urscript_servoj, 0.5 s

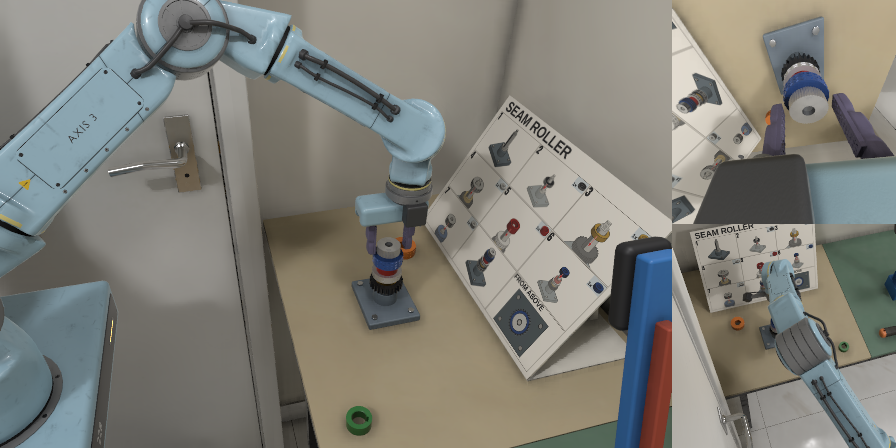R joints -31 53 -34 80 14 67 62, 654 123 134, 0 0 -100, -100 2 0, 48. Torso joints 541. Base. Camera 384 -504 668, 20 78 -60, 97 -24 0
servoj([-0.5376, 0.9182, -0.6017, 1.3950, 0.2397, 1.1766, 1.0806])
rq_move(84)
set_torso([0.541])
set_base([0.000, 0.000, 0.0000])

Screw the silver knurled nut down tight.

servoj([-0.4713, 0.8744, -0.4251, 1.4022, 0.0964, 1.1128, 0.6045])
set_base([0.000, 0.000, -0.0002])
